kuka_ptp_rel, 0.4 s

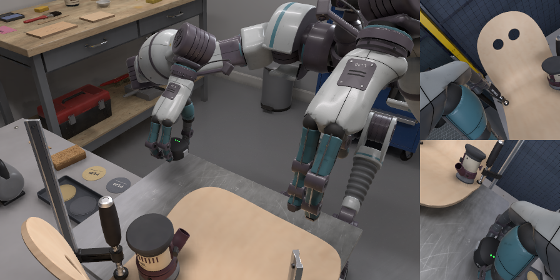R joints 96 57 -39 133 60 -102 57, 635 -233 253, -1 1 -100, 100 0 -1, 54, tips 21 19 153, 30 93 155, 6 94 154. L joints 119 32 -38 99 55 -115 41, 789 178 461, 0 0 -100, -100 0 0, 119, tips 21 14 152, 30 -130 154, 6 -130 154. Torso joints 286. Camera 1217 295 794, -67 -49 -55, -58 81 -1

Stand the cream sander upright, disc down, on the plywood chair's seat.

R: PTP_REL {A1 12.60, A2 -7.32, A3 -5.22, A4 -8.04, A5 2.48, A6 -6.68, A7 1.76}
R: GRIP(39.1)
L: PTP_REL {A1 0.10, A2 -0.05, A3 0.01, A4 0.03, A5 0.02, A6 -0.08, A7 0.04}
